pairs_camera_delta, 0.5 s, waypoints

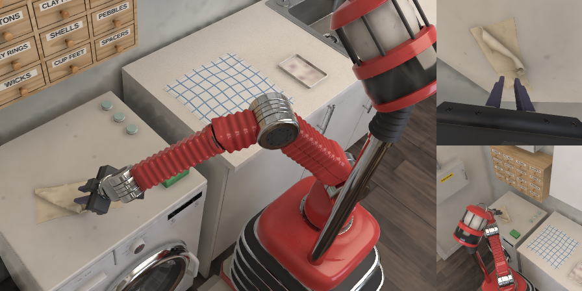R -409 149 1411, -65 18 74, -22 88 -41, 26. Camera 2120, 10 -65 -76

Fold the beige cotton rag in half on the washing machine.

position x=-21 y=-18 z=+7 rotation rx=-13.7 ry=+14.3 rz=+16.8 grip=+4
